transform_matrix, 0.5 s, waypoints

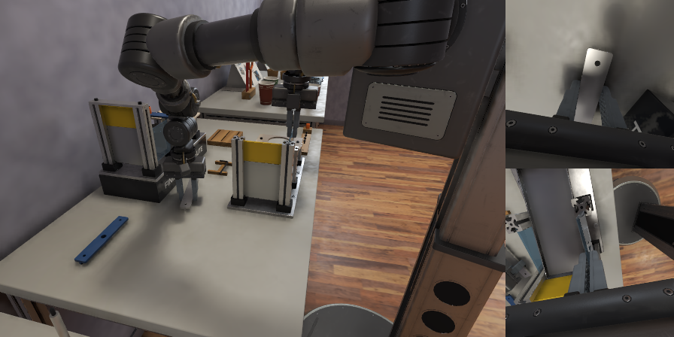R 313 -24 1014, 0 1 -100, -95 -32 0, 3. L 560 140 816, 0 0 -100, 85 53 0, 29. Base. Camera 14 666 1301, 46 -75 -47, -85 -53 1
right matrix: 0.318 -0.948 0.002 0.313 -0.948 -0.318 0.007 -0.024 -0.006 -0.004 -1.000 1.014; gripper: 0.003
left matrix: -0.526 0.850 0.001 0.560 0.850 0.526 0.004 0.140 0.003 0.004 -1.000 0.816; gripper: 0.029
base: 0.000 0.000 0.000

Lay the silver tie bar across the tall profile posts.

right matrix: 0.310 -0.951 0.006 0.312 -0.951 -0.310 -0.005 -0.023 0.006 -0.004 -1.000 0.952; gripper: 0.000
left matrix: -0.527 0.850 0.002 0.560 0.850 0.527 0.005 0.140 0.004 0.004 -1.000 0.816; gripper: 0.000
